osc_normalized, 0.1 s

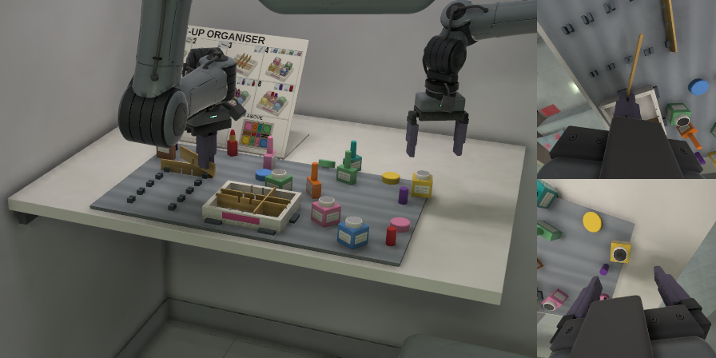R 258 -296 125, 0 0 -100, 0 -100 0, 94. L 287 192 100, 0 0 -100, 51 -86 0, 2. Base. Camera -1319 312 767, 90 -14 -40, -14 -99 3

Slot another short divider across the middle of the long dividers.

[0.000, 0.000, 0.000, 0.000, 0.000, 0.000, -1.00, -0.042, -0.034, 0.000, 0.002, -0.002, -0.112, 0.99, 0.000, 0.000, 0.000]
